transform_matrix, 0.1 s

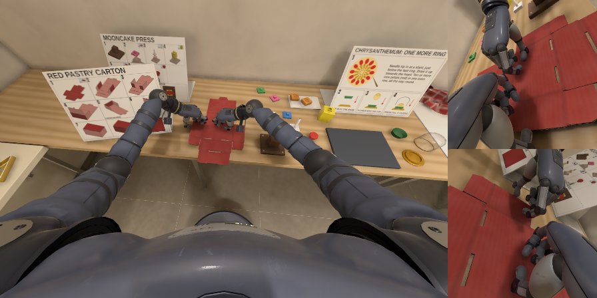R 593 13 0, 8 16 -98, 37 91 18, 7, tips 17 31 105, 18 63 108, 6 44 74, -10 40 66, -21 39 60. L 591 138 17, 2 -8 -100, -23 97 -8, 29, tips 14 -15 108, 16 -75 107, 6 -44 74, -10 -40 66, -22 -39 60. Base. Camera 112 1 614, 50 0 -87, 0 -100 0
right matrix: -0.928 0.366 0.077 0.593 0.374 0.913 0.164 0.013 -0.010 0.181 -0.983 0.000; gripper: 0.007; thumb: 0.017 0.031 0.105; index: 0.018 0.063 0.108; middle: 0.006 0.044 0.074; ring: -0.010 0.040 0.066; little: -0.021 0.039 0.060
left matrix: -0.972 -0.232 0.025 0.591 -0.233 0.969 -0.077 0.138 -0.006 -0.080 -0.997 0.017; gripper: 0.029; thumb: 0.014 -0.015 0.108; index: 0.016 -0.075 0.107; middle: 0.006 -0.044 0.074; ring: -0.010 -0.040 0.066; little: -0.022 -0.039 0.060
base: 0.000 0.000 0.000

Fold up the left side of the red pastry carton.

right matrix: -0.929 0.363 0.071 0.592 0.370 0.912 0.177 0.015 -0.001 0.191 -0.982 -0.014; gripper: 0.008; thumb: 0.017 0.030 0.108; index: 0.018 0.063 0.107; ring: -0.010 0.041 0.066
left matrix: -0.972 -0.233 0.019 0.592 -0.234 0.969 -0.085 0.125 0.001 -0.087 -0.996 0.029; gripper: 0.013; thumb: 0.017 -0.022 0.104; index: 0.016 -0.075 0.108
